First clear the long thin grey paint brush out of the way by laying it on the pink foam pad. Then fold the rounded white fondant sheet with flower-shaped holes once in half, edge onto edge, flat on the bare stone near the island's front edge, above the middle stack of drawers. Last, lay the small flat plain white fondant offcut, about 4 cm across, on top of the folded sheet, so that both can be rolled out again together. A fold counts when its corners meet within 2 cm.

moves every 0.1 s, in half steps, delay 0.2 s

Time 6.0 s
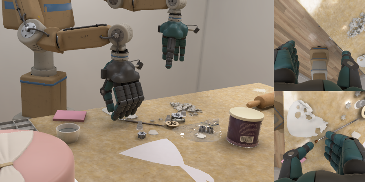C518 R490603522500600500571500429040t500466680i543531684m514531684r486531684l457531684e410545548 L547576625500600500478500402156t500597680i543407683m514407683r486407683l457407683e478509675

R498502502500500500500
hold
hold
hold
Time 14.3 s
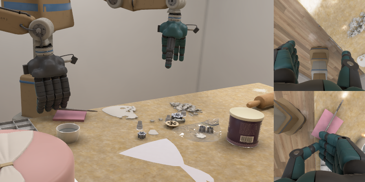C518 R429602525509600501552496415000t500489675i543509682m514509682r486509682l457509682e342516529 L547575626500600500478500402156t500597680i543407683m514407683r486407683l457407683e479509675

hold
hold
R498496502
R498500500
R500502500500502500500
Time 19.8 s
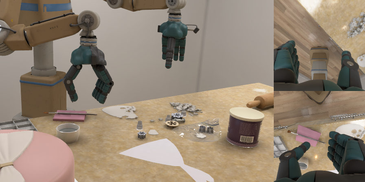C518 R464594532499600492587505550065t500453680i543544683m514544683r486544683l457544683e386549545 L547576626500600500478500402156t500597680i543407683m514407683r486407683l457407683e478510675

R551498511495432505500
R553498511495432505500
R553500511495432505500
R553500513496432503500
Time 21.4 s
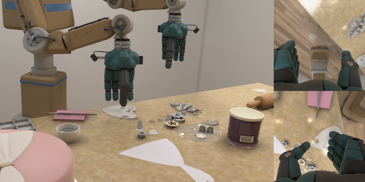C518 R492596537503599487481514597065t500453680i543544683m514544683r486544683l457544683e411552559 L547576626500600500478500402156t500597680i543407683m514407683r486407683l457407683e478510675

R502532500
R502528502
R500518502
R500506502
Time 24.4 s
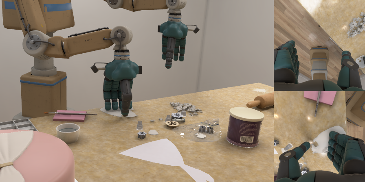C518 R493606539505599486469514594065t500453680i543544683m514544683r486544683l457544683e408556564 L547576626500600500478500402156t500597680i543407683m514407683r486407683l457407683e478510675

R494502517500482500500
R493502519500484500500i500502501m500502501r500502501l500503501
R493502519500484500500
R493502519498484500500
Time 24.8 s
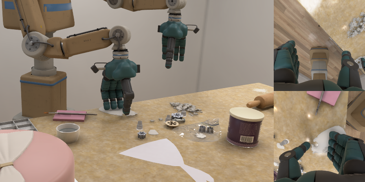C518 R492606542506599488457514589065t500453680i543544683m514544683r486544683l457544683e407557565 L547576626500600500478500402156t500597680i543407683m514407683r486407683l457407683e478509675

R494502515498488500500i500502500m500502500r500502500
R495502509500494500500
R495502505
hold
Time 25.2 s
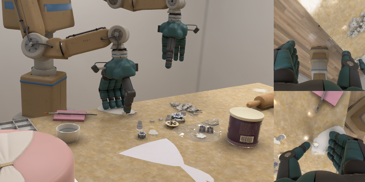C518 R492606545507599488448514585065t500453680i543544684m514544684r486544684l457544684e406558567 L547576626500600500478500402156t500597680i543407683m514407683r486407683l457407683e478509675

hold
R495496505
R495492507
R490484513498500498500r500501500l500502500
R485480520496500498500i500499500m500499500r500499500l500499500
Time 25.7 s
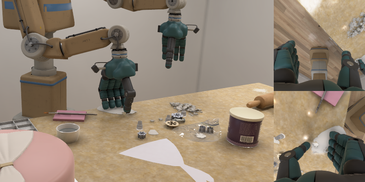C518 R492605545507599488448514585066t500453680i543545684m514545684r486545684l457545684e406559567 L547576626500600500478500402156t500597680i543407683m514407683r486407683l457407683e478510675

R478484533494498497500
R470490545494498497500
R465494550494500497500
R465496550493500495500
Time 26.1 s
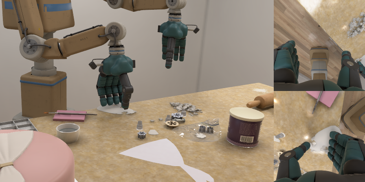C518 R488603550509599486448517584066t500453680i543545684m514545684r486545684l457545684e402562572 L547576626500600500478500402156t500597680i543407683m514407683r486407683l457407683e478510675

R470502545491500495500
R475510537489500495500
R485520524485500492500
R492526513481500490500
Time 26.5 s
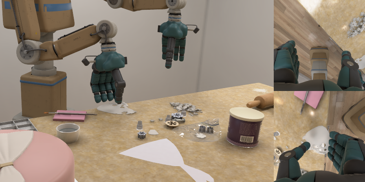C518 R481604561514597479449525582066t500453680i543545684m514545684r486545684l457545684e394569586 L547575626500600500478500402156t500597680i543407683m514407683r486407683l457407683e478509675

R497530506481500490500
R498528504481500490500
R498522504485500490500
R498512504491500493500
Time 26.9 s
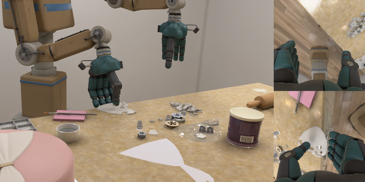C518 R480609562520593468451538578066t500453680i543545684m514545684r486545684l457545684e388571602 L547575626500600500478500402156t500597680i543407683m514407683r486407683l457407683e478509674

R498504502
hold
hold
hold
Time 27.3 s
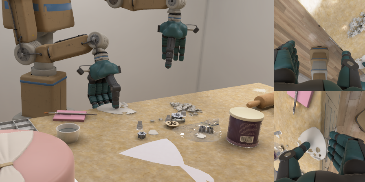C518 R480612562524590463453544576066t500453680i543545684m514545684r486545684l457545684e385572606 L547575626500600500478500402156t500597680i543407683m514407683r486407683l457407683e478509674

hold
R499496504
R502498502
R502500502
R500502502
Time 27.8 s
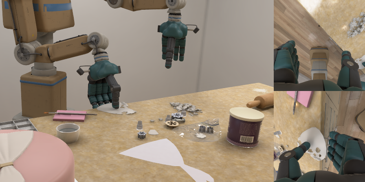C518 R481612562524590463453544576066t500453680i543545684m514545684r486545684l457545684e386572605 L547575626500600500478500402156t500597680i543407683m514407683r486407683l457407683e478509674

R498504502
R498504504
R498496502
hold
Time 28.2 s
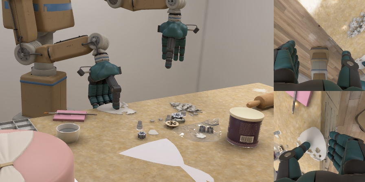C518 R481613562524590463453544576066t500453680i543545684m514545684r486545684l457545684e385572606 L547575626500600500478500402156t500597680i543407683m514407683r486407683l457407683e478509674

hold
hold
R498496504
hold
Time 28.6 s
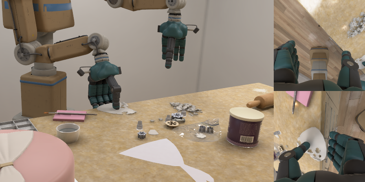C518 R481613561524590463453544576067t500452680i543545684m514545684r486545684l457545684e386572605 L547575626500600500478500402156t500597680i543407683m514407683r486407683l457407683e478509674

R498498504
R497504506494502499500
R497510506490502497500t500503500i500497500m500497500r500497500l500497500
R498514504487500492500i500498499m500498499r500498499l500498499
R498514500485500492500t500500499i500498500m500498500r500498500l500498500
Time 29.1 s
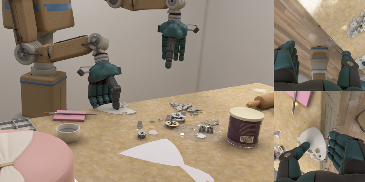C518 R481614562524588460454547575067t500452680i543545684m514545684r486545684l457545684e385572609 L547575626500600500478500402156t500597680i543407683m514407683r486407683l457407683e478509674

R500510498487500492500t500503500i500498500m500498500r500498500l500498500
R500506498489500495500t500510499i500496500m500496500r500496500l500496500
R501502496493500495500t500505501i500495500m500495500r500495500l500495500
R501500496496500498500t500500501i500495500m500495500r500495500l500495500
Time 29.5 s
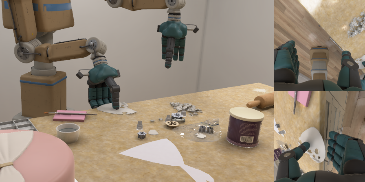C518 R481615561530582451457557570063t500453680i543542684m514542684r486542684l457542684e382571617 L546576626500600500478500402156t500597680i543407683m514407683r486407683l457407683e479509674

R500498498i500495500m500495500r500495500l500495500
R500498498t500506500i500498500m500498500r500498500l500498500
R501494496504500502500t500502500i500498500m500498500r500498500l500498500
R501490496507500505500t500505500i500496500m500496500r500496500l500496500 L493496505
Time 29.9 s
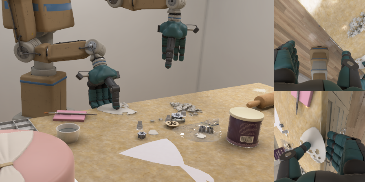C518 R482615560531580448458560568056t500454681i543536684m514536684r486536684l457536684e381571617 L547575626500600500478500402156t500597680i543407683m514407683r486407683l457407683e479509674

R500488498517500510500t500506498i500497499m500497499r500497499l500497499
R502484498524500515500t500505499
R502482496530500518500i500498500m500498500r500498500l500498500
R502482496532500520500t500504500 L493496505
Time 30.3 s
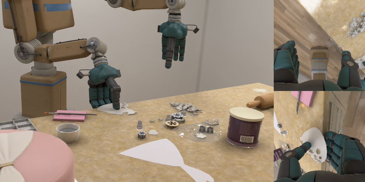C518 R482614560527585455455552573049t500458680i543533683m514533683r486533683l457533683e385572607 L547576626500600500478500402156t500597680i543407683m514407683r486407683l457407683e479509674

R502482496534500520500t500504500i500498500m500498500r500498500l500498500
R503484494534500520500t500505500i500497500m500497500r500497500l500497500
R503490494534500520500t500506500
R503496494536500521500t500506499i500497499m500497499r500497499l500497499
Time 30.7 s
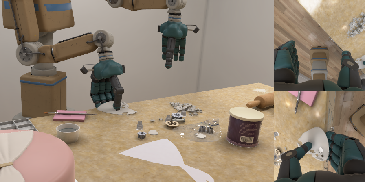C518 R483611559514596476450528582045t500461680i543532683m514532683r486532683l457532683e395568586 L547576625500600500478500402156t500597680i543407683m514407683r486407683l457407683e479509674

R503502494535500523500t500507499i500496499m500496499r500496499l500496499
R503506494535500523500t500505500i500497500m500497500r500497500l500497500
R501508494537500523500t500502500i500499500m500499500r500499500l500499500
R501510494539500523500t500502501i500499500m500499500r500499500l500499500
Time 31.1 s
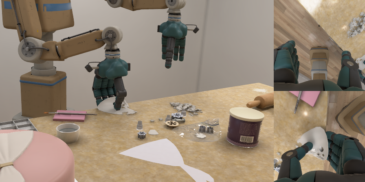C518 R484608557500600497448502585039t500464679i543529683m514529683r486529683l457529683e405560569 L546575626500600500478500402156t500597680i543407683m514407683r486407683l457407683e479508674

R501512494537500523500t500502501i500498500m500498500r500498500l500498500
R501514496536500521500t500502501
R498514498530500518500t500501501i500497500m500497500r500497500l500497500
R498516502525500513500t500501502i500497500m500497500r500497500l500497500
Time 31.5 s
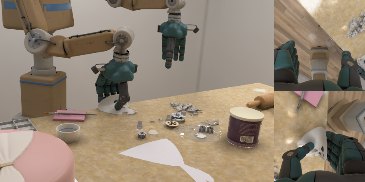C518 R486606554487597520450476583032t500470677i543527683m514527683r486527683l457527683e415551560 L547576626500600500478500402156t500597680i543407683m514407683r486407683l457407683e479508674

R496516503519500510500t500501502i500496500m500496500r500496500l500496500
R495514505t500501501i500496499m500496499r500496499l500496499
R495512505t500501501i500496499m500496499r500496499l500496499
R496512503t500501501i500496499m500496499r500496499l500496499
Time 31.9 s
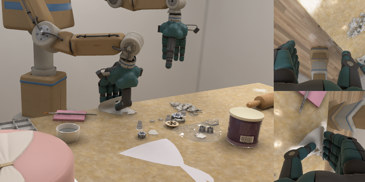C518 R487606552479592533452461579021t500477676i543524683m514524683r486524683l457524683e421545557 L547576625500600500478500402156t500597680i543407683m514407683r486407683l457407683e479509675

Rt500501502i500496500m500496500r500496500l500496500
Rt500501502i500496500m500496500r500496500l500496500
Rt500502501i500496499m500496499r500496499l500496499
Rt500503500i500495499m500495499r500495499l500495499
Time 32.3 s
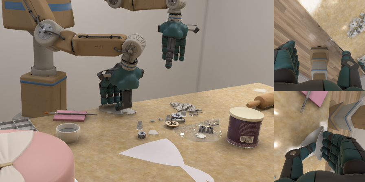C518 R488607551479592533452461579014t500481676i543520682m514520682r486520682l457520682e422545557 L547576626500600500478500402156t500597680i543407683m514407683r486407683l457407683e479509675

Rt500503500m500495499l500495499
Rt500504500i500496499r500496499
Rt500504500i500496499m500496499r500496499l500496499
Rt500504499i500496499m500496499r500496499l500496499
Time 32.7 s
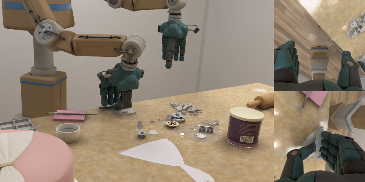C518 R488607551479592534452460578007t500484675i543516682m514516682r486516682l457516682e422545557 L547576626500600500478500402156t500597680i543407683m514407683r486407683l457407683e478509675

R493504505502500500500t500505499i500496499m500496499r500496499l500496499
Rt500505499i500496499m500496499r500496499l500496499
Rt500505499i500496499m500496499r500496499l500496499
Rt500505499i500495499m500495499r500495499l500495499
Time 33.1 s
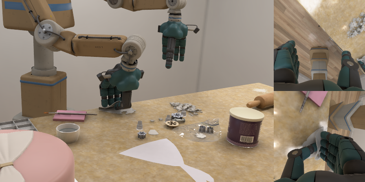C518 R487608552479591534452459578001t500487675i543513681m514513681r486513681l457513681e422545557 L547576625500600500478500402156t500597680i543407683m514407683r486407683l457407683e478509675

hold
Rt500502500i500497500m500497500r500497500l500497500
Rt500501501i500498500m500498500r500498500l500498500
R493492505498500500500t500498502i500500501m500500501r500500501l500500501
R491482509496500498500t500493504i500505501m500505501r500505501l500505501
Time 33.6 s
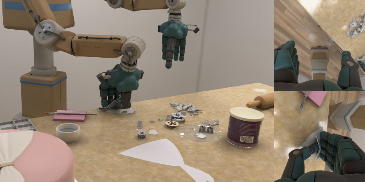C518 R487608552478591535452459578000t500489675i543511681m514511681r486511681l457511681e422545557 L547576625500600500478500402156t500597680i543407683m514407683r486407683l457407683e478509674

R493476509494500497500t500487505i500510502m500510502r500510502l500510502
R495474507496500498500t500491504i500507501m500507501r500507501l500507501
R498478504496500498500t500489503i500509501m500509501r500509501l500509501
R502484496494500497500t500495501i500503500m500503500r500503500l500503500
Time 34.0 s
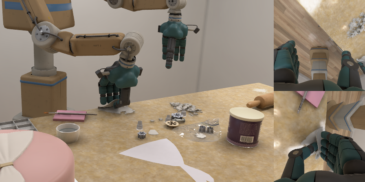C518 R486604553480593532451462579012t500480679i543519683m514519683r486519683l457519683e419546557 L547576625500600500478500402156t500597680i543407683m514407683r486407683l457407683e478509675

R505490491494500497500t500492500i500507500m500507500r500507500l500507500
R510492487495500495500t500497500i500501500m500501500r500501500l500501500
R513494490493500495500t500493500i500506500m500506500r500506500l500506500
R515492494491500495500t500497500i500502500m500502500r500502500l500502500
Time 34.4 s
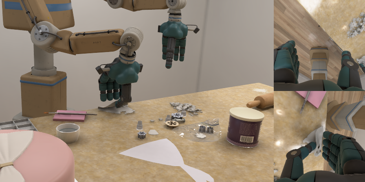C518 R488602551482594528451467580025t500474680i543525683m514525683r486525683l457525683e419546556 L547576625500600500478500402156t500597680i543407683m514407683r486407683l457407683e478509675

R518494498491500495500t500492500i500507500m500507500r500507500l500507500
R524496501491500495500t500497500i500502500m500502500r500502500l500502500
R523498507493500495500t500493500i500506500m500506500r500506500l500506500
R521498509495500495500t500498500i500502500m500502500r500502500l500502500
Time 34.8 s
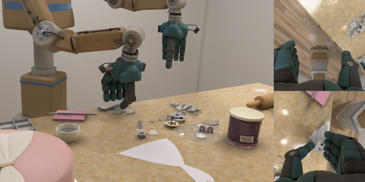C518 R493602549486596522450474582036t500468680i543530683m514530683r486530683l457530683e421546558 L547576625500600500478500402156t500597680i543407683m514407683r486407683l457407683e478509675

R513498508494500497500t500495500i500504500m500504500r500504500l500504500
R507498505496500498500
hold
hold
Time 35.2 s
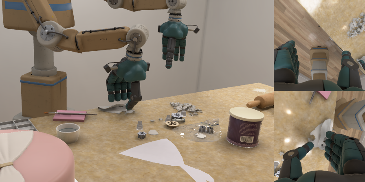C518 R496603550488597519449477583043t500464680i543533684m514533684r486533684l457533684e423546560 L547576625500600500478500402156t500597680i543407683m514407683r486407683l457407683e478509675

hold
R498500504t500501500
R498504504500500498500
R498506504t500501500i500499500m500499500r500499500l500499500
R498506502498500498500t500503500i500497500m500497500r500497500l500497500
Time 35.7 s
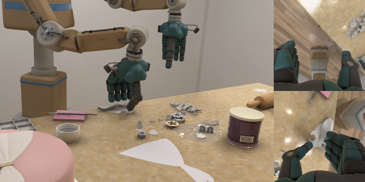C518 R497603550488597519449478583045t500463680i543534684m514534684r486534684l457534684e423546560 L547576625500600500478500402156t500597680i543407683m514407683r486407683l457407683e478509675

R500506502496500498500i500499500m500499500r500499500l500499500
R500504502494500497500i500498500m500498500r500498500l500498500
R498502502493500495500t500503500
R498504502491500493500t500508498i500496499m500496499r500496499l500496499
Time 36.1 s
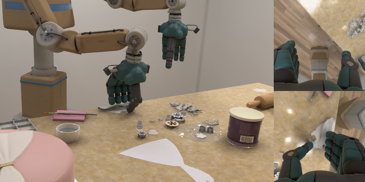C518 R497605550490598517448481583041t500466680i543532684m514532684r486532684l457532684e422547561 L547576625500600500478500402156t500597680i543407683m514407683r486407683l457407683e478509675

R498504502491500493500t500504500i500495500m500495500r500495500l500495500
R498502502491500495500t500504499i500498500m500498500r500498500l500498500
R498502502491500495500t500513496i500495499m500495499r500495499l500495499
R498500500492500497500t500522492i500491497m500491497r500491497l500491497
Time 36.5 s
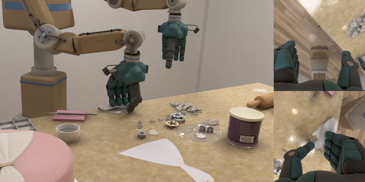C518 R497606549494599511448488584032t500470680i543528683m514528683r486528683l457528683e419550563 L547576625500600500478500402156t500597680i543407683m514407683r486407683l457407683e478509675

Rt500521492i500490497m500490497r500490497l500490497
Rt500514495
Rt500487506i500503503m500503503r500503503l500503503
R498496504i500505503m500505503r500505503l500505503
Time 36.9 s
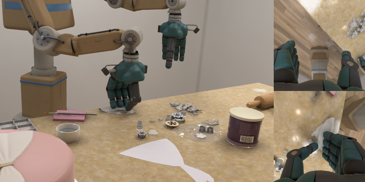C518 R497607549496600506447492585007t500488674i543520681m514520681r486520681l457520681e418551563 L547576626500600500478500402156t500597680i543407683m514407683r486407683l457407683e478509675

hold
Rr500503501
Rt500493502
R498496502t500493502r500503501
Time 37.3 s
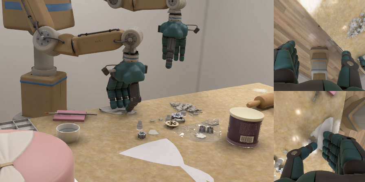C518 R497607549496600506447492585020t500477679i543523683m514523683r486523683l457523683e418551564 L547576625500600500478500402156t500597680i543407683m514407683r486407683l457407683e478509675

R498496502496500498500t500493502i500501500m500501500l500501500
R498494504489500493500t500493502r500503501
R497492506483500490500t500491501i500503500m500503500r500506501l500503500
R498492504481500490500i500503500m500503500l500503500
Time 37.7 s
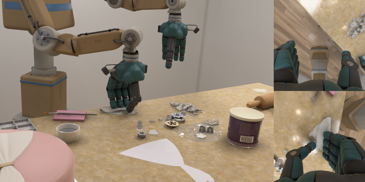C518 R497607549497600504447495585025t500473680i543524683m514524683r486524683l457524683e417553565 L547576625500600500478500402156t500597680i543407683m514407683r486407683l457407683e478509674

R498492502485500490500t500497500i500503500m500503500r500507501l500503500
R500494500t500499499i500503500m500503500r500508500l500503500
R500498498500500500500i500503500m500503500r500508500l500503500
R502500496507500505500
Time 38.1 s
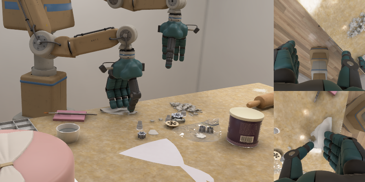C518 R497606549505600493448509585036t500466681i543528684m514528684r486528684l457528684e413556568 L547576626500600500478500402156t500597680i543407683m514407683r486407683l457407683e478509674

R502502496513500508500
R501504496515500510500
R500504498513500510500
R500502500509500505500
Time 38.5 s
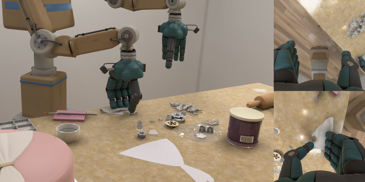C518 R498607548501600500447501585039t500467680i543531684m514531684r486531684l457531684e417552565 L547576625500600500478500402156t500597680i543407683m514407683r486407683l457407683e478509674

R498502502506500503500
Rr500501500
Rr500499500
Rt500498501
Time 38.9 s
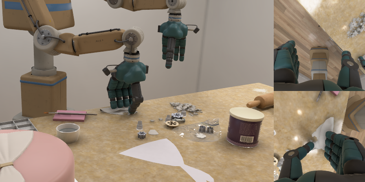C518 R499607547496600506447493585038t500468680i543531684m514531684r486531684l457531684e420550563 L547576626500600500478500402156t500597680i543407683m514407683r486407683l457407683e478509674

hold
R495504505
R495508505498500498500
R495508507497500496500t500498501
R495508507496500498500
